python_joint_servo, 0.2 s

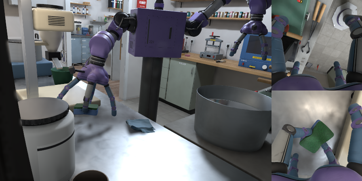R joints 25 31 99 86 -157 -102, 585 -497 73, 11 -23 -97, -97 19 -16, 43, tips 0 -32 177, 117 0 176, 0 30 177, -117 0 176. L joints -1 137 118 -70 81 -93, 444 406 299, 0 0 -100, 0 -100 0, 195, tips 0 110 179, 110 0 179, 0 -110 179, -110 0 179. Camera 1398 -534 414, -91 27 -31, 27 96 7
right.servo_j([0.434, 0.541, 1.726, 1.502, -2.744, -1.778])
right.gripper.move(0.043)
right.move_thumb(0.000, -0.032, 0.177)
right.move_index(0.117, 0.000, 0.176)
right.move_middle(0.000, 0.030, 0.177)
right.move_ring(-0.117, 0.000, 0.176)
left.servo_j([-0.025, 2.397, 2.054, -1.222, 1.419, -1.631])
left.gripper.move(0.195)
left.move_thumb(0.000, 0.110, 0.179)
left.move_index(0.110, 0.000, 0.179)
left.move_middle(0.000, -0.110, 0.179)
left.move_ring(-0.110, 0.000, 0.179)

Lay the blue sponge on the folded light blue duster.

right.servo_j([0.491, 0.441, 1.706, 1.436, -2.748, -1.840])
right.gripper.move(0.028)
right.move_thumb(0.000, -0.029, 0.176)
right.move_index(0.115, 0.000, 0.177)
right.move_middle(0.000, 0.023, 0.174)
right.move_ring(-0.115, 0.000, 0.177)
left.servo_j([-0.024, 2.393, 2.055, -1.225, 1.421, -1.630])
